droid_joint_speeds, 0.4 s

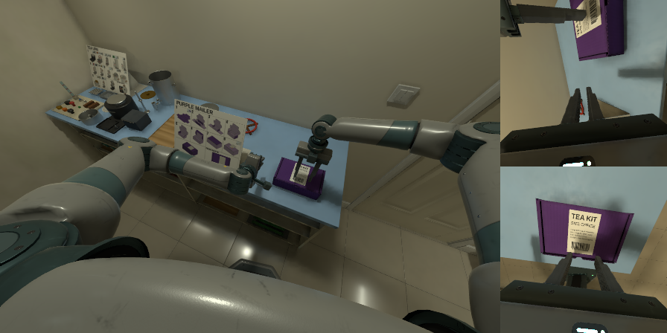R joints 82 29 -107 92 91 -72 74, 579 -135 123, -16 3 -99, -20 -98 0, 55. L joints 57 32 -99 122 -5 -80 1, 604 65 151, 81 -16 -56, -55 11 -83, 15. Torso joints 871. Base. Head 12 54. Camera 129 16 766, 57 12 -81, 21 -98 0

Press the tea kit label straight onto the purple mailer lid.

[0.15, 0.25, 0.02, 0.20, 0.09, -0.11, -0.07, 0.56, -0.01, 0.00, 0.00, -0.01, -0.01, 0.02, 0.00, 0.88, 0.005, 0.000, 0.000, 0.000, 0.00, 0.00]
